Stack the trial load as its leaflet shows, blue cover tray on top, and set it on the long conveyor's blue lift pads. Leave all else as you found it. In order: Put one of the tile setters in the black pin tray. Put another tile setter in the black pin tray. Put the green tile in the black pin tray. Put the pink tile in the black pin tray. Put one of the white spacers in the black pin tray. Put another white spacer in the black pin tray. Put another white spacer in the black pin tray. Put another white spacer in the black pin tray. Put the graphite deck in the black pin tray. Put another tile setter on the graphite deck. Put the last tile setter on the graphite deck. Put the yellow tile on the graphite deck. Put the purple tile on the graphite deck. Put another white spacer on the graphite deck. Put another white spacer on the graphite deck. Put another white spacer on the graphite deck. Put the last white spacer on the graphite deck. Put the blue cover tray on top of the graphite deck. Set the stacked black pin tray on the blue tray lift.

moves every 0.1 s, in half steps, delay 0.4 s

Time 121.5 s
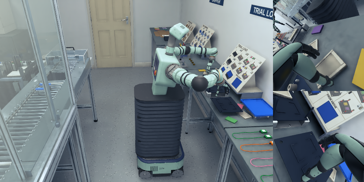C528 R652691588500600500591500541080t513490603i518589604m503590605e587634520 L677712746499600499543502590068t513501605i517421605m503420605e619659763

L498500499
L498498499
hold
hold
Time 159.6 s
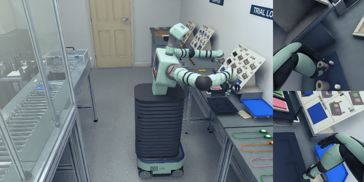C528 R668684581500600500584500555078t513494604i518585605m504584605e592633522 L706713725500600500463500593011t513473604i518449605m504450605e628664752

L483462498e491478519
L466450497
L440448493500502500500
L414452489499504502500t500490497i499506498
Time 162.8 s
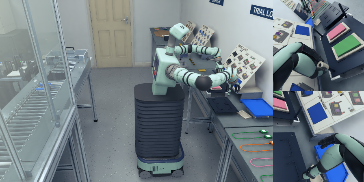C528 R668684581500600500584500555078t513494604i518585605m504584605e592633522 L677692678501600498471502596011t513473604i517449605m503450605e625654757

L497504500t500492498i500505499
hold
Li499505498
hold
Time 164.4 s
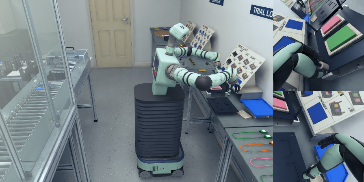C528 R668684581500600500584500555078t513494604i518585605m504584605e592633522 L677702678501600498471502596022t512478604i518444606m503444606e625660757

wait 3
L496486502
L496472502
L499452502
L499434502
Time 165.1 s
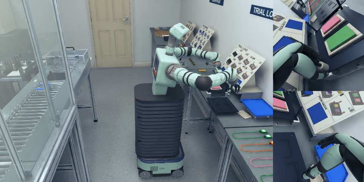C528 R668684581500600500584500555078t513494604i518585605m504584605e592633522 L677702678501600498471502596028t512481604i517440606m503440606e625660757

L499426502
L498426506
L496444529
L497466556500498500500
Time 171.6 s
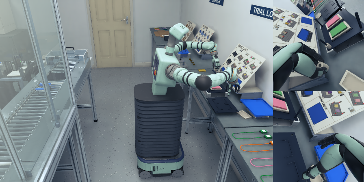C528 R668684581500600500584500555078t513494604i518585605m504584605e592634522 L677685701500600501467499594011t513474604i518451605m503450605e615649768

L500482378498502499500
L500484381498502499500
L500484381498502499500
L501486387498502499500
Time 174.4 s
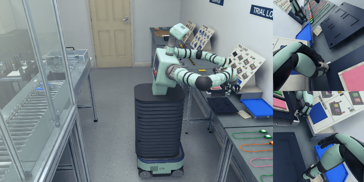C528 R668684581500600500584500555078t513494604i518585605m504584605e592634522 L678699632500600499472501596011t513474604i518451605m503450605e641658721

hold
hold
hold
hold
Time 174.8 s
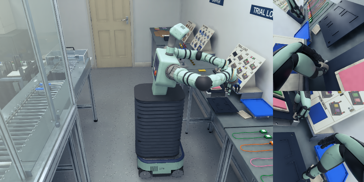C528 R668684581500600500584500555078t513494604i518585605m504584605e592634522 L678702631500600499472501596011t512474604i518451605m503450605e641659720

L499496504
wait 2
Lt500491497i499507497m500504498
Lt500497499i500502499m500501499
Lt500501500i500499500m500499500
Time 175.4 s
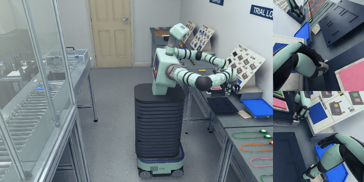C528 R668684581500600500584500555078t513494604i518585605m504584605e592634522 L679702632500600499472501596011t512474604i518451605m503450605e641660720

Lt500501500i500499500m500499500
Lt500502500i500498500m500498500
Lt500502500i500498500m500498500
Lt500506500i500493500m500492500
Li500492500m500492500
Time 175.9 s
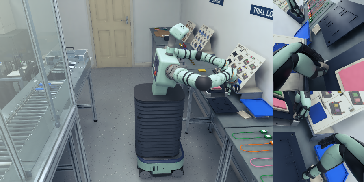C528 R668684581500600500584500555078t513494604i518585605m504584605e592634522 L679702632500600499472501596014t512475604i518449606m503449606e641660721

Lt501503500
Lt501501500i499497500
hold
hold
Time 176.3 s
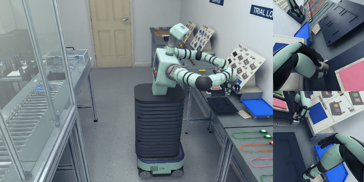C528 R668684581500600500584500555078t513494604i518585605m504584605e592634522 L679702632500600499472501596022t512479604i518445606m503444606e641660721

L499496502
L499486502
L497474503
L497456503
L497438500
L496428502
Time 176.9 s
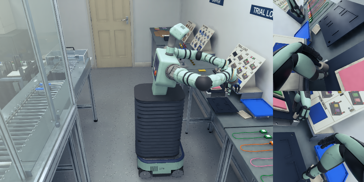C528 R668684581500600500584500555078t513494604i518585605m504584605e592634522 L679702632500600499472501596028t513481604i517440606m503440606e641659720

L498428506
L497438521500498500500
L496452544500494500500
L497472577500492500500m500501500e485480563
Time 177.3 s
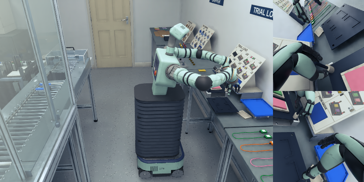C528 R668684581500600500584500555078t513494604i518585605m504584605e592634522 L679693632500600499472501596028t513481604i517440606m503440606e641654721

L497492604502490501500
L497502616500490503500
L496506621499490502500
L496508624502488501500
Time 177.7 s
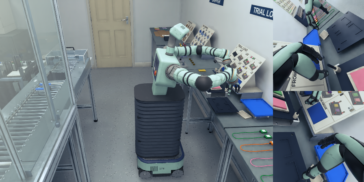C528 R668684581500600500584500555078t513494604i518585605m504584605e592634522 L678680636501600499470501595028t513481604i517440606m503440606e641647725

L496508624502488501500
L494506622502488501500
L494508622502488501500
L497508622502488501500
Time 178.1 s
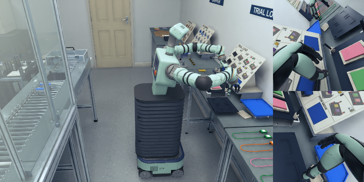C528 R668684581500600500584500555078t513494604i518585605m504584605e592633522 L678680660501600498463502593028t513481604i517440606m503441606e633646746

L499508623502488501500
L503512619502488501500
L509518614502488501500
L526532605502488501500
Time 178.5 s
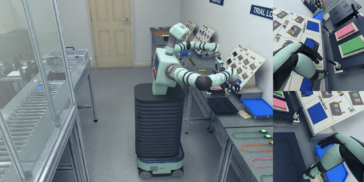C528 R668684581500600500584500555078t513494604i518585605m504584605e592633522 L677682687501600499454502589028t513481604i517440606m503441606e620647764

L543544593502488501500
L556554585503488500500
L561560579501488498500e524532484
L561558577501488498500
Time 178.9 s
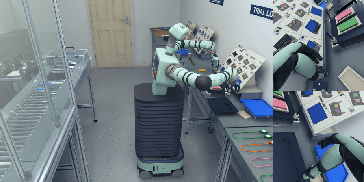C528 R668684581500600500584500555078t513494604i518585605m504584605e592633522 L678685713500600499446501584028t513481604i517440606m503441606e607646774

L553552570504488498500
L538538551504492498500
L523524531501494498500
L512510513
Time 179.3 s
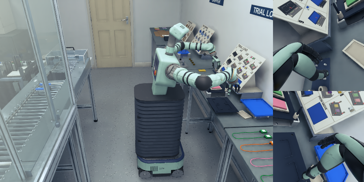C528 R668684581500600500584500555078t513494604i518585605m504584605e592634522 L690697733500600499439501579028t513481604i517440606m503441606e608652773

hold
hold
hold
hold
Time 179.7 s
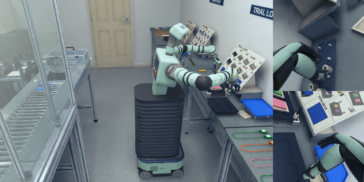C528 R668684581500600500584500555078t513494604i518585605m504584605e592633522 L699706745500600499434500575028t513481604i517440606m503441606e613658769

hold
hold
L500496497
hold
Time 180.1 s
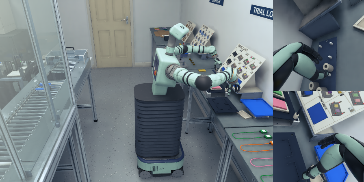C528 R668684581500600500584500555078t513494604i518585605m504584605e592634522 L700707745500600500433500575028t513481604i517440606m503441606e614658768

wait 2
L496504499
L496512499
L497520500
L497524500
L496516499
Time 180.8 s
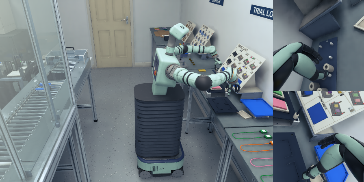C528 R668684581500600500584500555078t513494604i518585605m504584605e592634522 L700707745500600500433500575028t513481604i517440606m503441606e614658768

L497506500
L497502500
hold
hold
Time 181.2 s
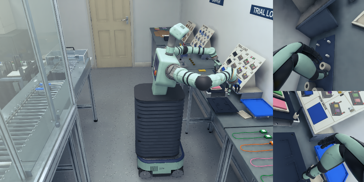C528 R668684581500600500584500555078t513494604i518585605m504584605e592634522 L700711745500600500433500575028t513481604i517440606m503441606e614661768

hold
Lt500496501i500506500m500506500
hold
Lt500496500i500506500m500506500
Lt500494500i500506500m500506500
Lt500494500i500506500m500506500
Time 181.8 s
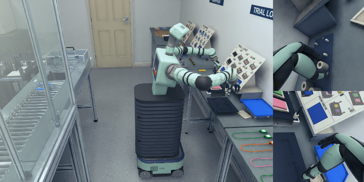C528 R668684581500600500584500555078t513494604i518585605m504584605e592634522 L700713745500600500433500575028t513481604i517440606m503441606e614661768

Lt500495500i500506500m500506500
Lt500497499i500503499m500502499
Lt500491497i500505498m500502498
Lt501486495i500508496m501503497
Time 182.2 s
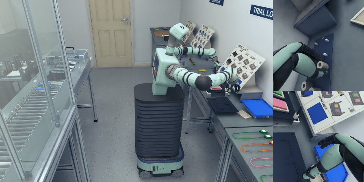C528 R668684581500600500584500555078t513494604i518585605m504584605e592634522 L700713745500600500433500575017t513476605i517447606m503447606e614661768

Lt501484495i500509497m501504498
Lt501488496i500507497
Lt501491497i499505498
hold
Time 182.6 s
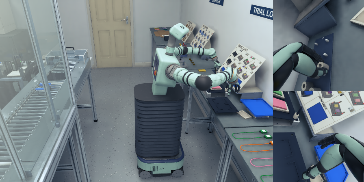C528 R668684581500600500584500555078t513494604i518585605m504584605e592634522 L700713745500600500433500575013t513475605i518450606m503450606e614661768

hold
L494492495
L489484488500502500500
L474474472500506500500
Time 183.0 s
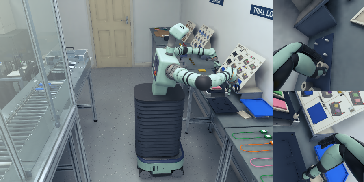C528 R668684581500600500584500555078t513494604i518585605m504584605e592634522 L700713745500600500433500575011t513473604i518450605m504449606e614661768

L454466449500510500500
L438460431500514500500t501489497i500506498
L429458417500516500500t502488497i500507498m500505498
L423458412499516502500t502486496i500508498e478468516
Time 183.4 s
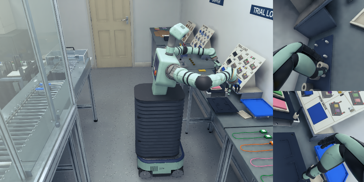C528 R668684581500600500584500555078t513494604i518585605m504584605e592634522 L699712744500600500434500575012t513474604i517450605m504449605e613661769

L423458409499516502500e485468511
L423456409499518502500t501487496i499508497m500506498
L423458412499518502500
L423458412499518502500
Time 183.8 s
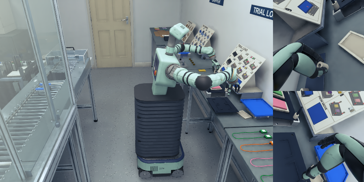C528 R668684581500600500584500555078t513494604i518585605m504584605e592634522 L687704729501600501441500581011t513474604i518450605m504449605e606655774

L423458409497518503500
L421458411499518502500
L421456411499518502500
L427462416499516502500
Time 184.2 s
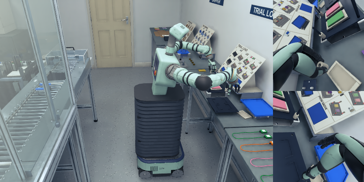C528 R668684581500600500584500555078t513494604i518585605m504584605e592634522 L670695710501600501452500588011t513473604i518450605m504450606e603649776

L437470424499514502500
L449482443499512502500
L468494467
L485498484497504500500
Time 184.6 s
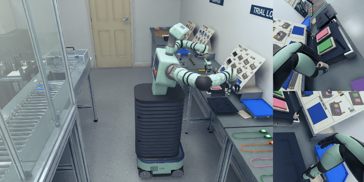C528 R668684581500600500584500555078t513494604i518585605m504584605e592634522 L654686690501600501463500593011t513473604i518450605m503450606e607645773

Lt501489497i500507498m500505498
L497498500t501491498i500505499m500504498
hold
hold
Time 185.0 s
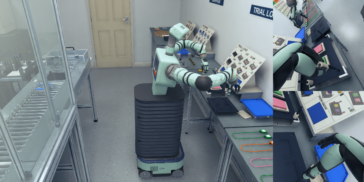C528 R668684581500600500584500555078t513494604i518585605m504584605e592634522 L643683677500600501471499596011t513473604i518450605m503450606e614644769

L497500500t500491497i499506498
L497502500500498497500
L497508500
L497512503500500497500
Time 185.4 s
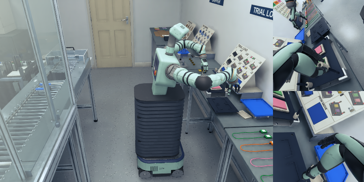C528 R668684581500600500584500555078t513494604i518585605m504584605e592634522 L643683677500600500472500596011t514474605i518450606m503450606e614644768

L497518503
L497526500
L497538500
L499550502501500498500
